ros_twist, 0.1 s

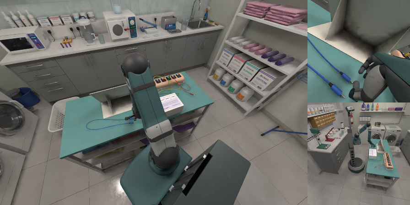R 464 -103 34, 9 15 -99, 86 -50 0, 13, tips 17 27 107, 18 67 108, 6 43 74. Base. Head -44 50. Camera -5 120 815, 46 -44 -77, -69 -72 0

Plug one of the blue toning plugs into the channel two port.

twist: {linear: {x: 0.024, y: 0.019, z: -0.016}, angular: {x: -0.01, y: 0.00, z: 0.09}}
gripper: {position: 0.013}
thumb: {thumb_x: 0.000, thumb_y: 0.000, thumb_z: 0.000}
index: {index_x: 0.000, index_y: 0.000, index_z: 0.000}
middle: {middle_x: 0.000, middle_y: 0.000, middle_z: 0.000}
cmd_vel: {linear: {x: 0.000, y: 0.000}, angular: {z: 0.00}}
head: {pan: 0.00, tilt: 0.00}
